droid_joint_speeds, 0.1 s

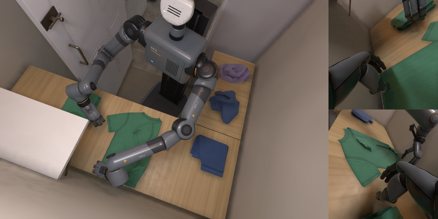R joints 19 35 -12 114 65 -87 -32, 529 -167 869, 1 0 -100, 35 94 1, 39, tips 17 19 124, 26 75 124, 6 74 125, -15 75 121. L joints 69 27 -53 52 91 -62 -42, 717 48 865, 1 1 -100, -34 94 0, 40, tips 17 -19 123, 26 -75 124, 6 -75 125, -15 -75 121. Torso joints 607. Base. Camera 607 248 1887, -32 -12 -94, -56 82 8

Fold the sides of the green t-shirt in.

[0.04, 0.00, -0.12, -0.10, 0.33, -0.12, -0.59, 0.63, 0.000, 0.000, 0.000, 0.000, 0.000, 0.000, 0.000, 0.000, 0.000, 0.000, 0.000, 0.000, 0.12, -0.30, 0.01, -0.52, 0.03, 0.03, -0.24, 0.58, 0.000, 0.000, 0.000, 0.000, 0.000, 0.000, 0.000, 0.000, 0.000, 0.000, 0.000, 0.000, 0.000, 0.000, 0.000, 0.00]
